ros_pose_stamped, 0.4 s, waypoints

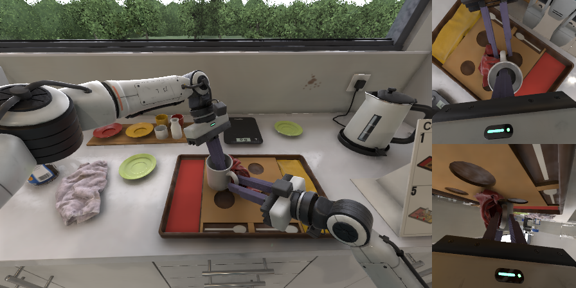R 460 -80 70, 65 66 -37, -71 70 0, 27. L 508 -42 75, -30 -27 -91, -68 74 1, 0. Base. Head -3 39. Camera 155 -5 466, 78 -4 -63, -5 -100 0
right_pose: {position: {x: 0.4595, y: -0.0800, z: 0.0702}, orientation: {x: -0.321, y: 0.764, z: 0.216, w: 0.516}}
right_gripper: {position: 0.0272}
left_pose: {position: {x: 0.5078, y: -0.0421, z: 0.0754}, orientation: {x: 0.355, y: -0.912, z: 0.072, w: 0.193}}
left_gripper: {position: 0.0000}
base: {forward: 0.0000, left: 0.0000, turn_left: 0.000}
head: {pan: -0.053, tilt: 0.680}

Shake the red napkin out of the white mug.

right_pose: {position: {x: 0.4594, y: -0.0802, z: 0.0702}, orientation: {x: -0.321, y: 0.764, z: 0.216, w: 0.516}}
right_gripper: {position: 0.0002}
left_pose: {position: {x: 0.5081, y: -0.0420, z: 0.0751}, orientation: {x: 0.355, y: -0.911, z: 0.071, w: 0.197}}
left_gripper: {position: 0.0004}
base: {forward: -0.0001, left: 0.0001, turn_left: 0.000}
